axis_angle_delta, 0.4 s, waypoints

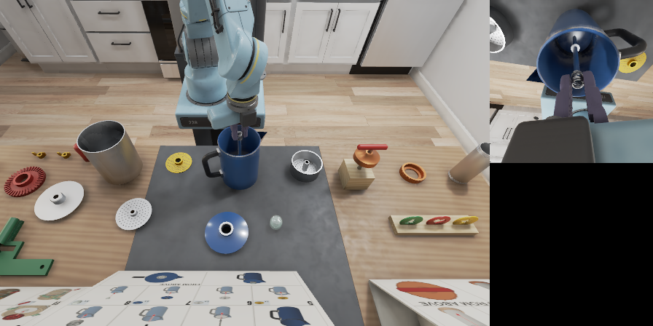R 410 133 183, 0 0 -100, 39 -92 0, 15. Camera 844 136 615, -61 1 -79, 0 100 1

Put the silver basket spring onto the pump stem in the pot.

position: 0.1 0.0 -2.1; gripper: 0.0
